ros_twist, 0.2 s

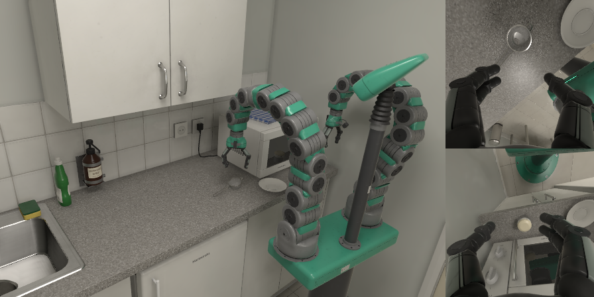R 322 -235 230, 1 0 -100, 0 100 0, 74, tips 0 -50 146, 12 41 147, -12 41 147. L 450 255 161, 1 -3 -100, -69 -72 2, 73, tips 0 50 146, 12 -40 147, -12 -40 147. Camera -706 1106 870, 76 -51 -40, -54 -84 5

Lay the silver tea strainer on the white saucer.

right_twist: {linear: {x: -0.086, y: -0.089, z: -0.067}, angular: {x: 0.00, y: 0.00, z: 0.00}}
right_gripper: {position: 0.060}
right_thumb: {thumb_x: 0.000, thumb_y: 0.027, thumb_z: 0.000}
right_index: {index_x: 0.000, index_y: 0.003, index_z: 0.000}
right_middle: {middle_x: 0.000, middle_y: 0.003, middle_z: 0.000}
left_twist: {linear: {x: 0.047, y: 0.053, z: -0.118}, angular: {x: -0.21, y: -0.11, z: -1.03}}
left_gripper: {position: 0.055}
left_thumb: {thumb_x: 0.000, thumb_y: -0.028, thumb_z: 0.000}
left_index: {index_x: 0.000, index_y: 0.034, index_z: 0.000}
left_middle: {middle_x: 0.000, middle_y: 0.034, middle_z: 0.000}
